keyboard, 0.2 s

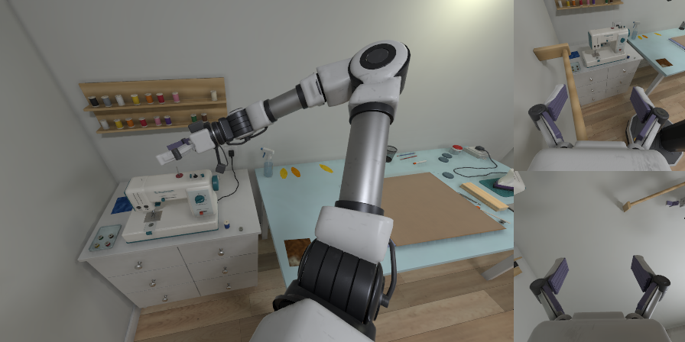R -242 284 420, -92 27 -27, 18 -30 -93, 96. L -580 343 -115, 15 35 93, 98 4 -17, 96. Camera 844, 0 63 78, 100 0 0

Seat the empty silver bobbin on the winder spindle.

R> x3
